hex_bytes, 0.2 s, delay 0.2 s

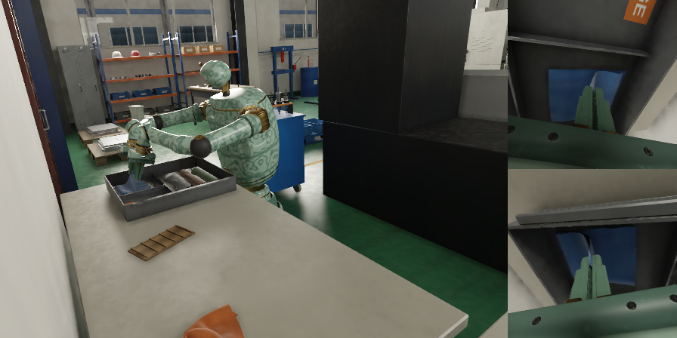R -624 496 1520, -15 93 -33, 77 32 55, 3. L -560 488 1423, -34 94 -4, -81 -31 -49, 3. Base. Camera 570, -2 32 95, 100 7 0

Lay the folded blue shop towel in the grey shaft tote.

80C85D824800800800FEE7F9785830800800800FFF800800800
